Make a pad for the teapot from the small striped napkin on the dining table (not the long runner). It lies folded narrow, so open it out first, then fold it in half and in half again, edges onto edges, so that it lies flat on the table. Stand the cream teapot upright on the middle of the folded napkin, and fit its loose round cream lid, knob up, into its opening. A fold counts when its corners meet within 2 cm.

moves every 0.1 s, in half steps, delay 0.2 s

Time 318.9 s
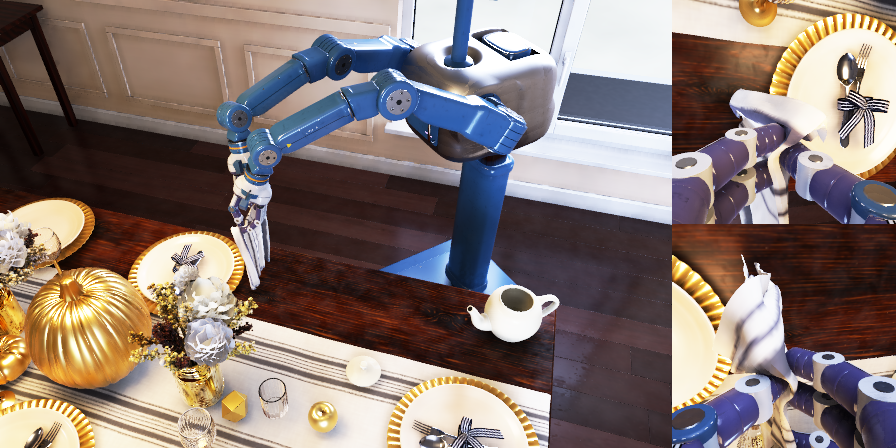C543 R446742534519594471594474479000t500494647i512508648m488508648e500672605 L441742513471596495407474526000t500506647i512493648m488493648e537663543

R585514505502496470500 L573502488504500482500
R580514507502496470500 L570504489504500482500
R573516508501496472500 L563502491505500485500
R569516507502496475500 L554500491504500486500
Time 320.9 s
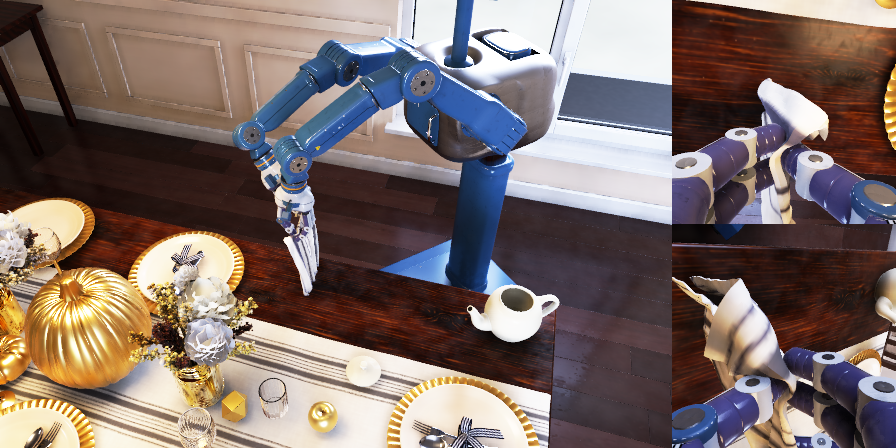C543 R474742528554579471579440484000t500495647i512508648m488508648e504674600 L471742506496600501403496525000t500506647i512493648m488493648e546651539

hold
hold
hold
hold
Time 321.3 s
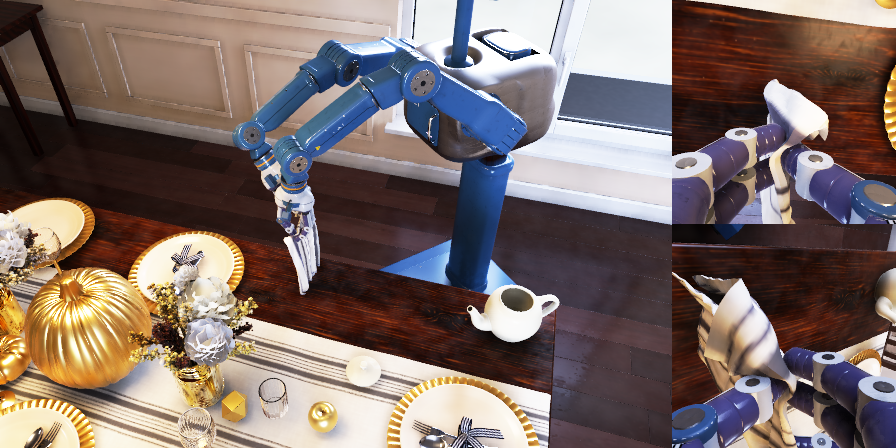C543 R474742528554579471579440484000t500495647i512508648m488508648e504674600 L471742506496600501403496525000t500506647i512493648m488493648e546651539

hold
hold
hold
hold
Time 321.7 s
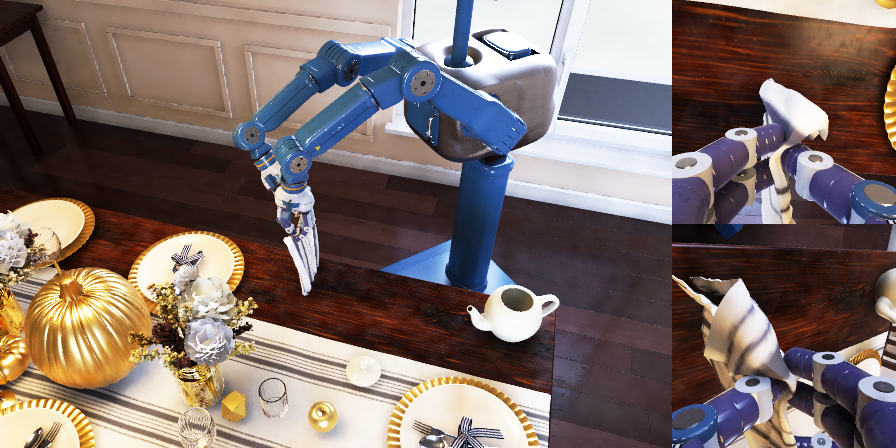C543 R474742528554579471579440484000t500495647i512508648m488508648e504674600 L471742506496600501403496525000t500506647i512493648m488493648e546651539

hold
hold
hold
hold
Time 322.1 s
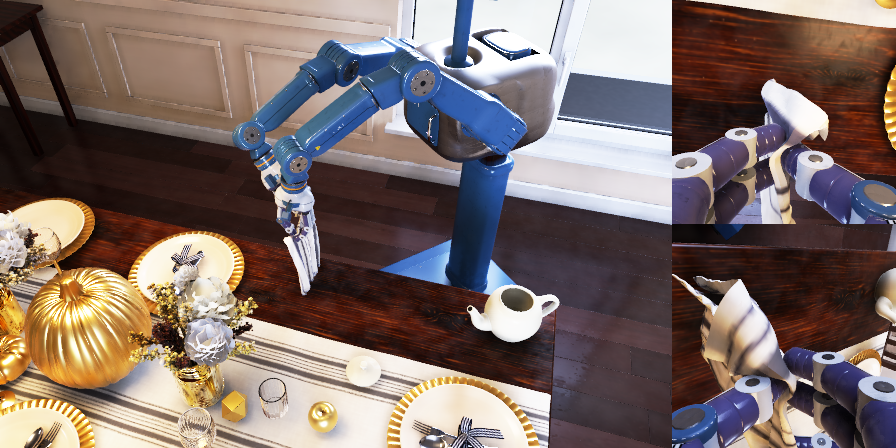C543 R474742528554579471579440484000t500495647i512508648m488508648e504674600 L471742506496600501403496525000t500506647i512493648m488493648e546651539

hold
hold
hold
hold
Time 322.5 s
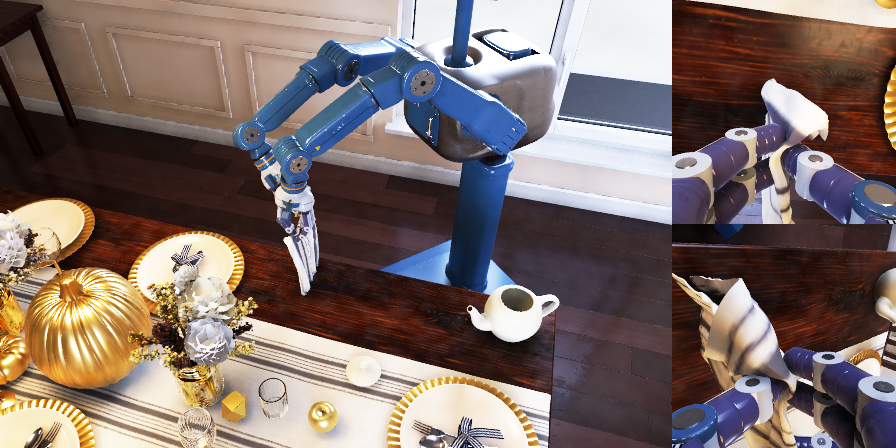C543 R474742528554579471579440484000t500495647i512508648m488508648e504674600 L471742506496600501403496525000t500506647i512493648m488493648e546651539

hold
hold
hold
hold
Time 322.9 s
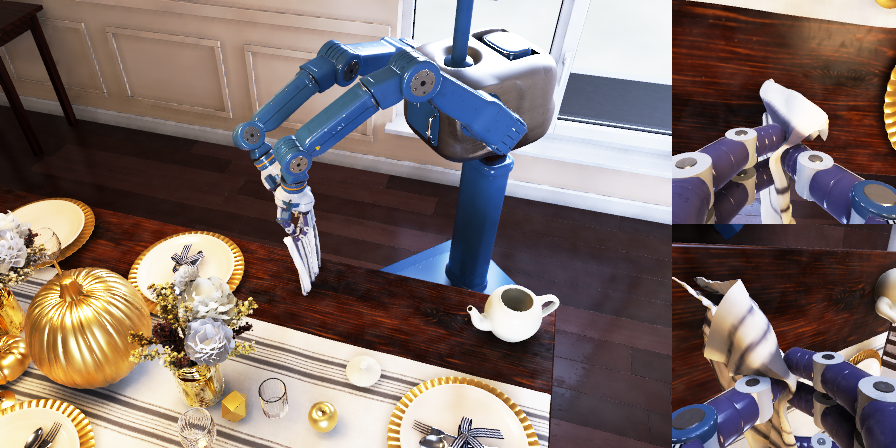C543 R474742528554579471579440484000t500495647i512508648m488508648e504674600 L471742506496600501403496525000t500506647i512493648m488493648e546651539

hold
hold
hold
hold
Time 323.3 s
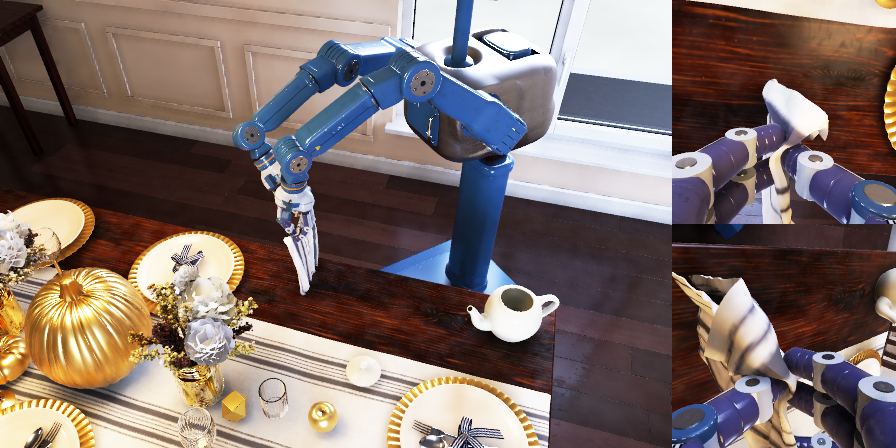C543 R474742528554579471579440484000t500495647i512508648m488508648e504674600 L471742506496600501403496525000t500506647i512493648m488493648e546651539

hold
hold
R525510513501498492500 L509500500
R532514512502498490500 L516504498
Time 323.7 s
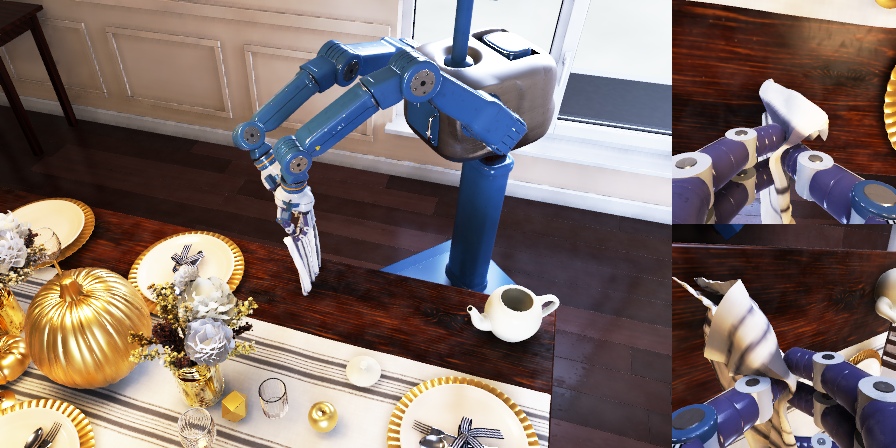C543 R474742528554579471579440484000t500495647i512508648m488508648e504674600 L471742506496600501403496525000t500506647i512493648m488493648e546651539

R535516511503498488500 L519504497500500500500
R534516513501498487500 L517504497
R531518514 L514508498
R527520514 L512512499
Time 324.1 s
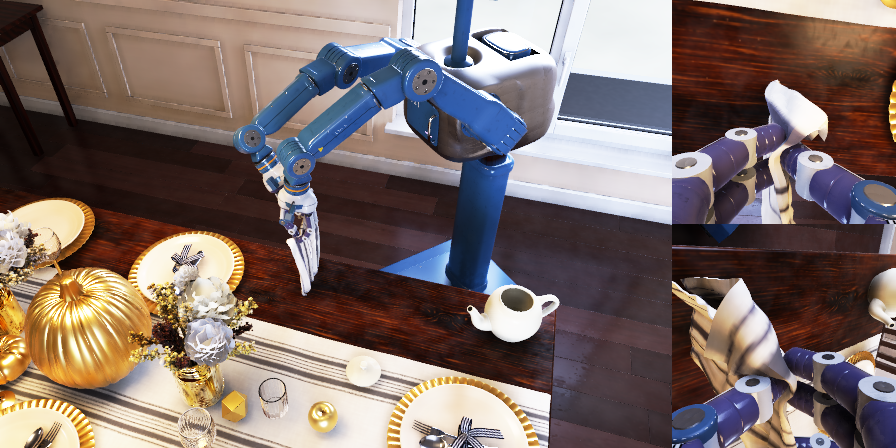C543 R477744527558576472576436485000t500495647i512508648m488508648e503677600 L474743506496600501403496525000t500506647i512493648m488493648e547650539

R522522514502500495500 L506512501
R517524516 L501514503
R509526519503500499500 L492516503
R503526523503500503500 L484518506
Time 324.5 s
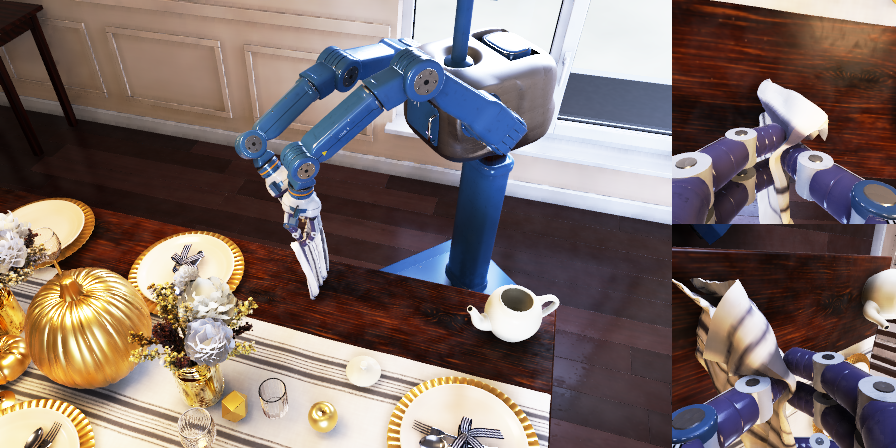C543 R478747526560575471574435486000t500495647i512508648m488508648e503679599 L475746505496600501403496525000t500506647i512493648m488493648e547650538

R496526524502502505500 L476516509498500504500
R491526526503502508500 L471516511498500505500
R485524528504500511500 L467514511497500507500
R481524529505500513500 L461516514498502510500
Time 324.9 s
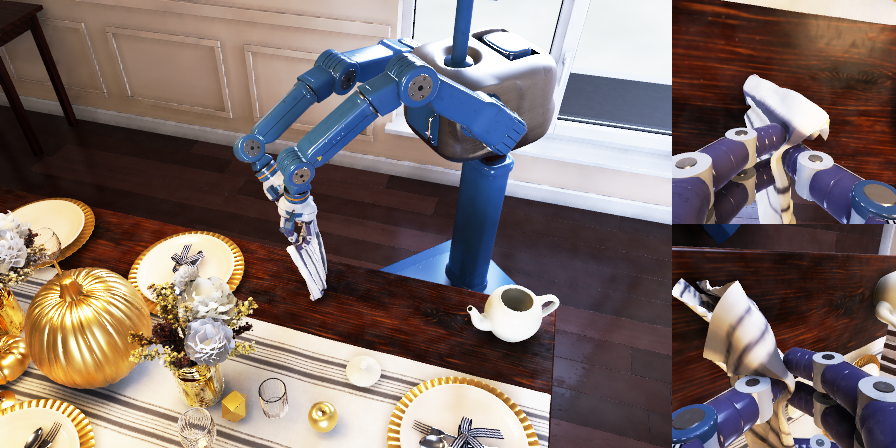C543 R473751528556578471578439484000t500495647i512508648m488508648e501681600 L470751507495600500403495525000t500506647i512493648m488493648e543655539

R474526530503502517500 L454516515497502512500
R470526533504504521500 L449516517496500514500
R470528533504504521500 L448518519496500514500
R468532532504502521500 L448522519497500516500
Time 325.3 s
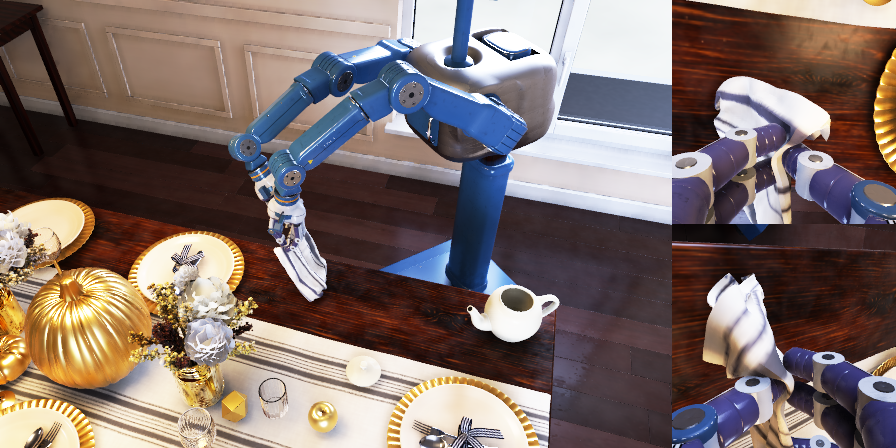C543 R464755531544585472585450482000t500495647i512508648m488508648e500681602 L460755509489599498404490525000t500506647i512493648m488493648e539661540

R468538532504502521500 L451526518496500518500
R469542530506502522500 L452532516496500520500
R472544529506502520500 L454536515496500520500
R476546529505502519500 L459536515498502519500
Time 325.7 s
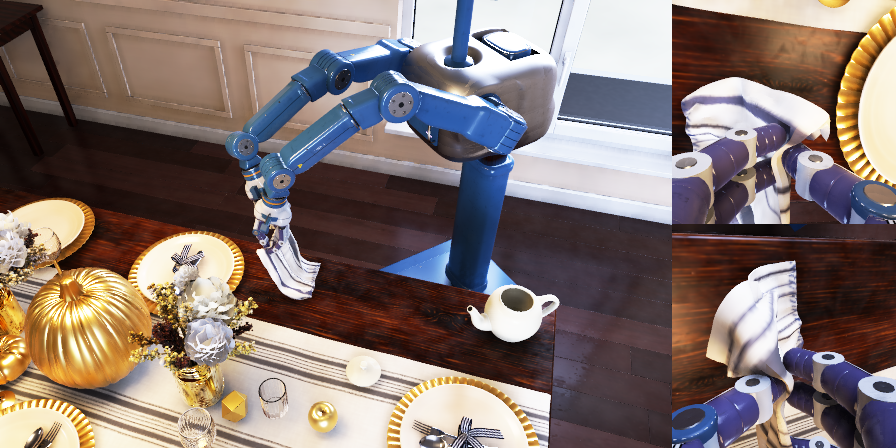C543 R454761533531591472591463480000t500495647i512508648m488508648e498682603 L450760512480598496405481525000t500506647i512493648m488493648e534668542

R482548527505502518500 L465538515499502517500
R487550525505502518500 L470542513497500516500
R494550524504502515500 L480542511499500513500
R502544521504500511500 L488538508500500511500
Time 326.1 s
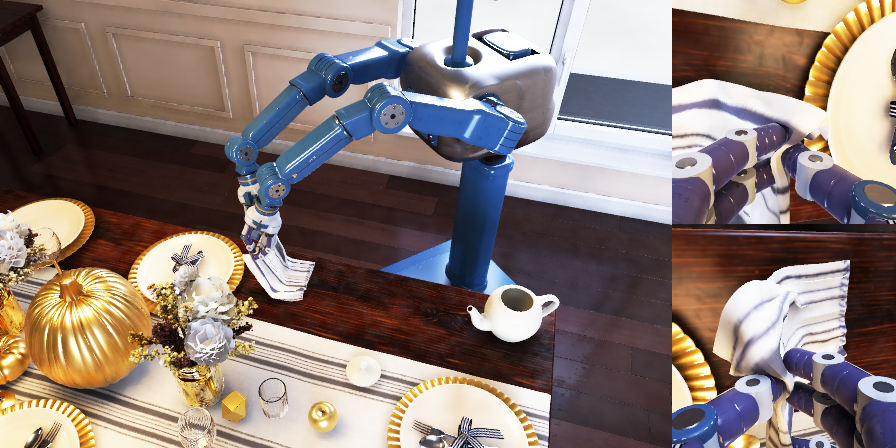C543 R445770536516595475595478477000t500495647i512508648m488508648e497686603 L440769515469595494408471526000t500506647i512493648m488493648e531676542

R506544520503500508500 L493536506500500509500
R511540520502500505500 L497530507501502507500
R517528521 L502518505
L507506505501500503500
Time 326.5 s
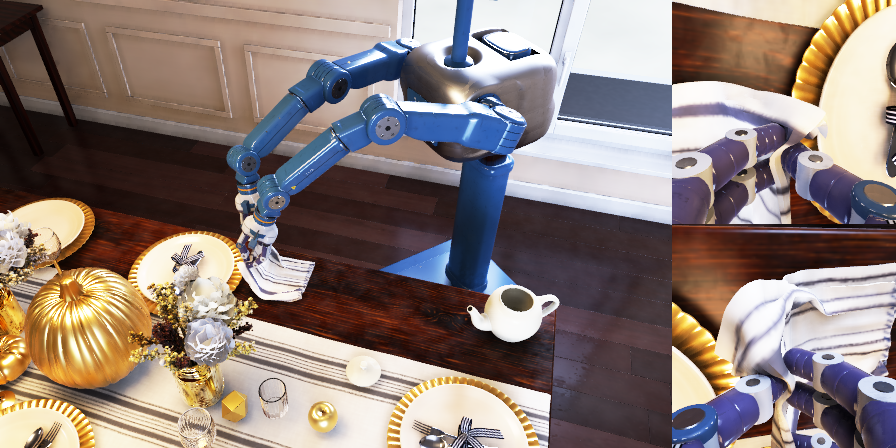C543 R440779537507597476596487476000t500495647i512508648m488508648e496690603 L436778516463593494410465526000t500506647i512493648m488493648e529683541

L511500505
hold
hold
hold
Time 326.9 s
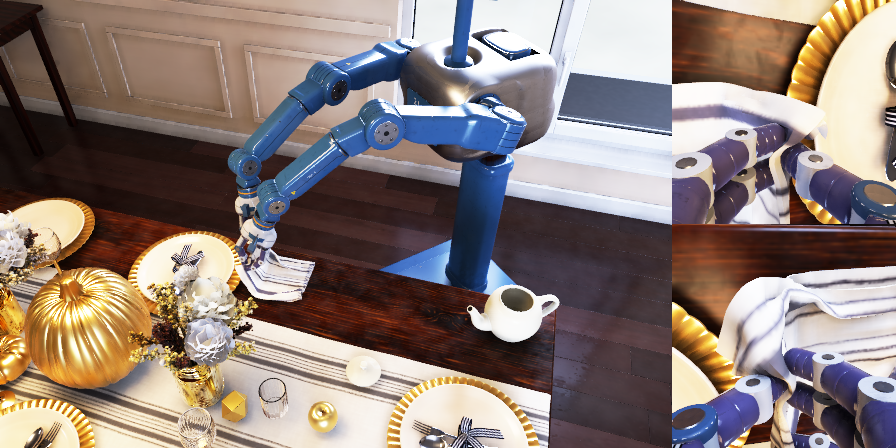C543 R440779537506597476596488476000t500495647i512508648m488508648e496690603 L435779516461592494410464526000t500506647i512493648m488493648e529683541

R542516514502500490500 L529506500500500491500
R559522511501498483500 L546512494498500484500
R566530509497498481500 L555522494498500479500
R564538509497498483500 L554534496499498478500
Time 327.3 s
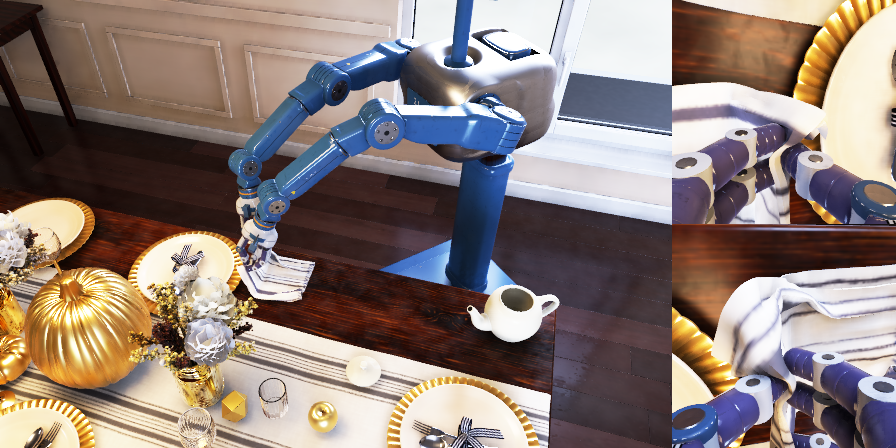C543 R443780536510596475596484477000t500495647i512508648m488508648e497691602 L438780515466594493409469526000t500506647i512493648m488493648e529683541

R560542509498498486500 L554542497498498475500
R554546511498498486500 L551548498498498475500
R547546512497498488500 L548548501496498479500
R540540513 L544546504497500481500
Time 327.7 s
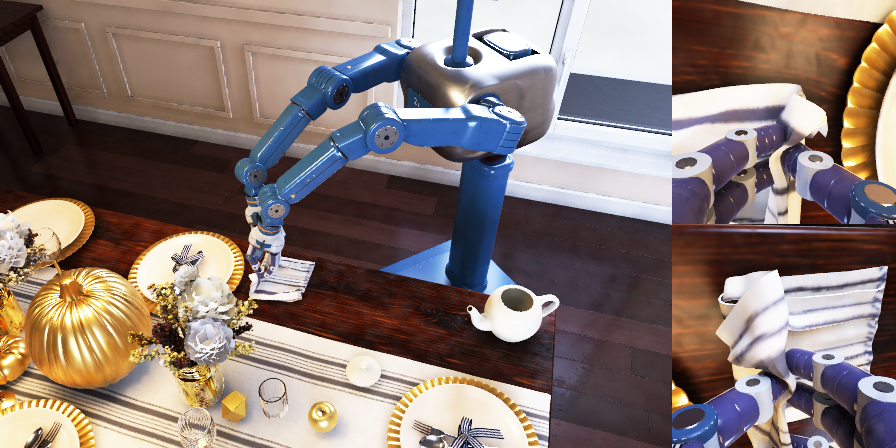C543 R451787534518594472594475478000t500495647i512508648m488508648e497694601 L445786513480598491405483526000t500506647i512493648m488493648e528688540

R537536516499498493500 L543544506498500484500
R534532517499498493500 L545542507499500487500
R529524517 L541532507500500489500
hold
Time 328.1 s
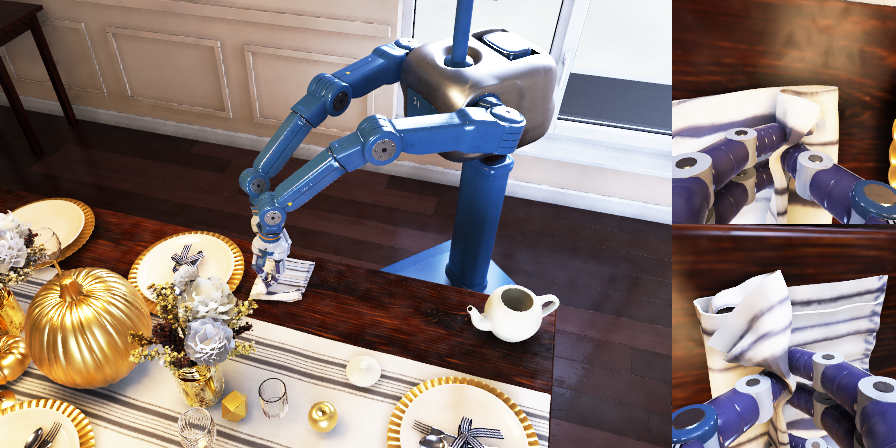C543 R454794533522593470594471480000t500495647i512508648m488508648e497699601 L449793512488599489404491526000t500506647i512493648m488493648e528695539

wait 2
Lt500485493i500512495m500512495
Lt500497496i500502497m500502497
Lt500511498i500491498m500491498
Lt500515499i500487499m500487499
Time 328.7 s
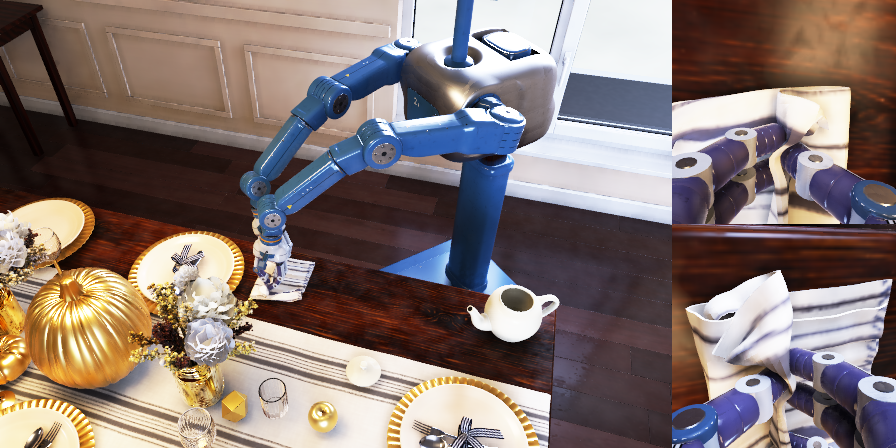C543 R454795533522593470594471480000t500495647i512508648m488508648e497700601 L449794512489599489404492525000t500506647i512493648m488493648e528696539

Lt500516500i500486500m500486500
Lt500509500i500492500m500492500
L532512512t500503500i500497500m500497500
hold
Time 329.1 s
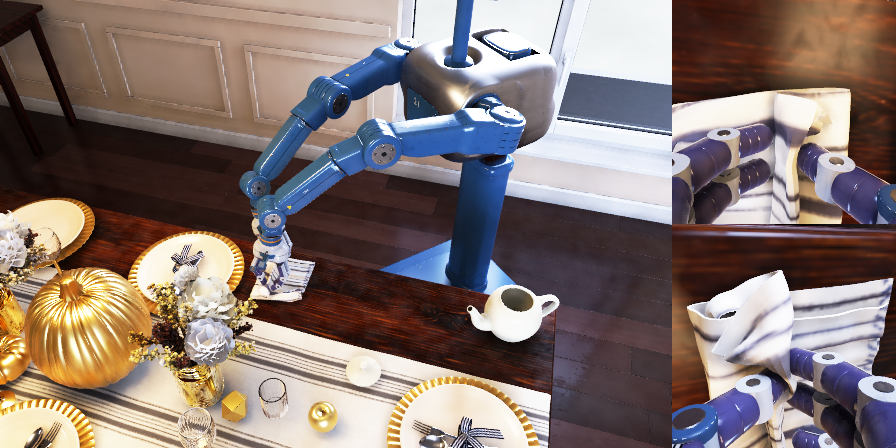C543 R454794533522593470594471480000t500495647i512508648m488508648e496700601 L449794512489599488404492525022t500520646i512481646m488481646e528696539

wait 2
R527506518502500496500 Lm500501500
hold
L532506512
R524504519 L530500511
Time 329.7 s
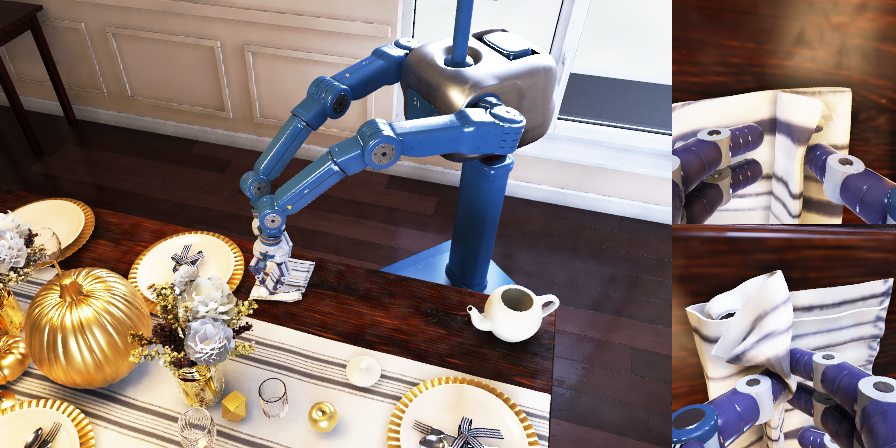C543 R454795533522593470593471480000t500495647i512508648m488508648e497700601 L449794512489599488404492525025t500521646i512480646m488480646e528696539

L529488508504500495500
L530474507509500500500
L538472499519502502500
L550482487526502505500
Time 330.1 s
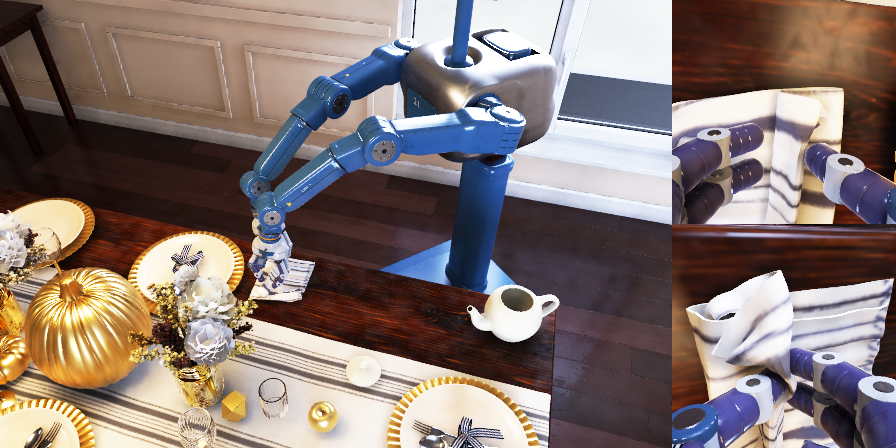C543 R454795533522593470593471480000t500495647i512508648m488508648e496700601 L449790512488599491404490525025t500521646i512480646m488480646e528691539

L561496476530502507500
L563508471534504506500
L559510471534504506500
L554512476531504505500
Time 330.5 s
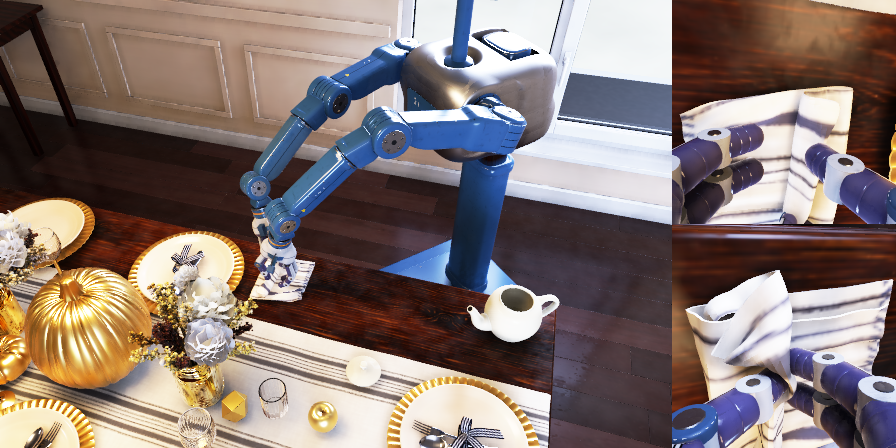C543 R454795533522593470593471480000t500495647i512508648m488508648e496700601 L458787505481597514405478523025t500521646i512480646m488480646e533683529

L541508485523502503500
hold
hold
hold
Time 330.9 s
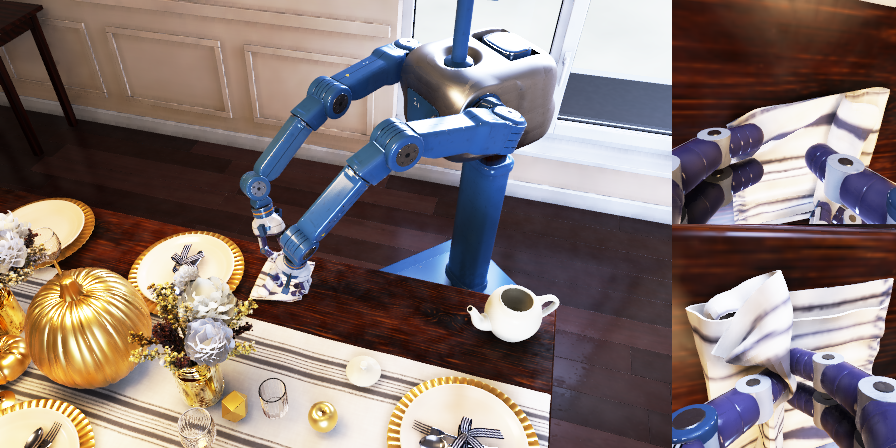C543 R454795533522593470594471480000t500495647i512508648m488508648e496700601 L463788502479594526406473521025t500521646i512480646m488480646e537684520

hold
hold
L512506523
L517516540
